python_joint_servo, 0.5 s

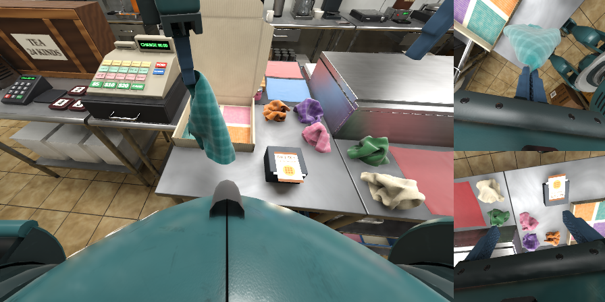R joints -6 129 33 101 -46 102 -150, 349 -331 417, 0 0 -100, 0 100 0, 110. L joints 122 26 -88 98 -58 101 5, 382 71 363, 0 1 -100, -94 -33 0, 2. Torso joints 434. Base. Head 0 52. Camera 104 0 495, 62 0 -79, 0 -100 0
right.servo_j([-0.110, 2.253, 0.577, 1.763, -0.805, 1.775, -2.621])
right.gripper.move(0.110)
left.servo_j([2.135, 0.458, -1.542, 1.711, -1.021, 1.769, 0.084])
left.gripper.move(0.002)
torso.move(0.434)
base.move(0.000, 0.000, 0.000)
head.move(0.001, 0.908)

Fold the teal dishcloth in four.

left.servo_j([2.172, 0.462, -1.590, 1.713, -0.995, 1.738, 0.408])
left.gripper.move(0.000)
head.move(-0.002, 0.906)
